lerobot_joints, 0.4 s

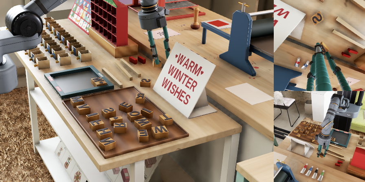R joints -10 8 50 68 -22 59 102, 740 17 81, 21 -8 -98, -90 38 -22, 47. Torso joints 731. Base. Camera -115 -1456 766, 41 80 -44, 89 -45 1
{"j1.pos": -9.5, "j2.pos": 7.9, "j3.pos": 49.8, "j4.pos": 68.0, "j5.pos": -22.1, "j6.pos": 59.1, "j7.pos": 102.4, "grip.pos": 37, "t1.pos": 730.8, "forward.pos": 0.0, "left.pos": 0.0, "turn_left.pos": 0.0}

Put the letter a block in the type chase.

{"j1.pos": -5.3, "j2.pos": 4.6, "j3.pos": 44.1, "j4.pos": 79.2, "j5.pos": -13.5, "j6.pos": 51.5, "j7.pos": 77.5, "grip.pos": 33, "t1.pos": 730.8, "forward.pos": 0.0, "left.pos": 0.0, "turn_left.pos": 0.0}
